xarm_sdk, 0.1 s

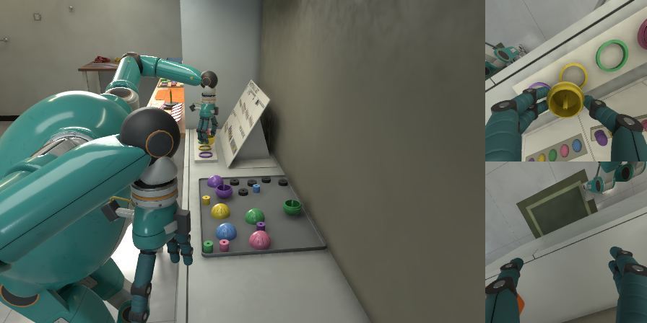R 250 -480 168, 0 0 -100, 36 93 0, 126, tips 0 -75 146, 12 74 147, -12 74 147. L 368 485 71, -2 0 -100, 55 84 -1, 48, tips 0 33 145, 12 -32 147, -12 -32 147. Base. Camera 301 -908 543, 14 91 -38, 99 -14 2
right.set_servo_cartesian([249.9, -480.4, 167.9, -179.9, -0.1, 158.8])
right.set_gripper_position(850)
right.move_thumb(0.0, -74.9, 145.6)
right.move_index(11.5, 73.7, 146.7)
right.move_middle(-11.5, 73.7, 146.7)
left.set_servo_cartesian([368.0, 485.2, 70.9, -179.4, -0.6, 146.9])
left.set_gripper_position(321)
left.move_thumb(0.0, 32.8, 145.3)
left.move_index(11.5, -32.3, 146.5)
left.move_middle(-11.5, -31.6, 146.7)
base.move(0.0, 0.0, 0.0)

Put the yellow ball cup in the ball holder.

right.move_index(11.5, 73.6, 146.8)
right.move_middle(-11.5, 73.6, 146.8)
left.set_servo_cartesian([365.4, 490.4, 69.9, -179.4, -0.6, 146.9])
left.set_gripper_position(224)
left.move_thumb(0.0, 22.1, 142.8)
left.move_index(11.5, -22.9, 145.5)
left.move_middle(-11.5, -23.2, 145.4)
base.move(0.0, 0.1, 0.0)
